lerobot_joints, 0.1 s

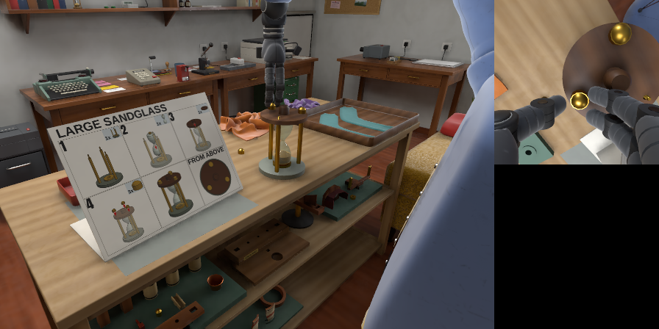R joints 149 29 -136 111 -62 43 22, 689 -199 227, 0 1 -100, -76 65 1, 25, tips 0 -24 176, 15 23 178, -15 23 178. Torso joints 439. Base. Camera 25 578 493, 63 -64 -44, -71 -70 -1
{"j1.pos": 149.2, "j2.pos": 28.6, "j3.pos": -136.1, "j4.pos": 110.7, "j5.pos": -62.0, "j6.pos": 42.6, "j7.pos": 22.2, "grip.pos": 16, "thumb_x.pos": 0.0, "thumb_y.pos": -24.2, "thumb_z.pos": 176.5, "index_x.pos": 15.2, "index_y.pos": 23.2, "index_z.pos": 178.0, "middle_x.pos": -15.2, "middle_y.pos": 22.9, "middle_z.pos": 177.9, "t1.pos": 438.6, "forward.pos": 0.0, "left.pos": 0.0, "turn_left.pos": 0.0}

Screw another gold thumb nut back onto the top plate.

{"j1.pos": 150.6, "j2.pos": 27.3, "j3.pos": -138.3, "j4.pos": 111.0, "j5.pos": -59.4, "j6.pos": 43.1, "j7.pos": -1.8, "grip.pos": 16, "thumb_x.pos": 0.0, "thumb_y.pos": -24.3, "thumb_z.pos": 176.4, "index_x.pos": 15.2, "index_y.pos": 22.8, "index_z.pos": 177.9, "middle_x.pos": -15.2, "middle_y.pos": 23.0, "middle_z.pos": 177.8, "t1.pos": 438.7, "forward.pos": 0.0, "left.pos": 0.1, "turn_left.pos": 0.0}
